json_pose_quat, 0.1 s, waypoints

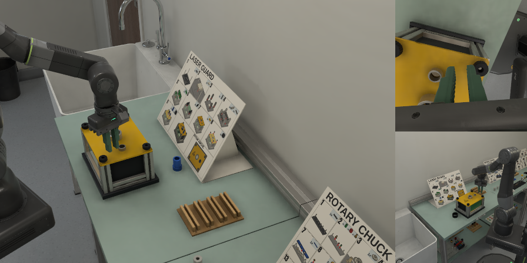R 351 -224 1059, 0 0 -100, -100 2 0, 16. Base. Camera -313 -1235 1923, 59 58 -57, 69 -72 -1
{"arm": {"position": [0.351, -0.224, 1.059], "rotation": [0.000, 0.701, -0.713, 0.000], "gripper": 0.016}, "base": [0.000, 0.000, 0.000]}

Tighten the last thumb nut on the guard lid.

{"arm": {"position": [0.373, -0.232, 1.057], "rotation": [0.000, 0.733, -0.680, 0.001]}}
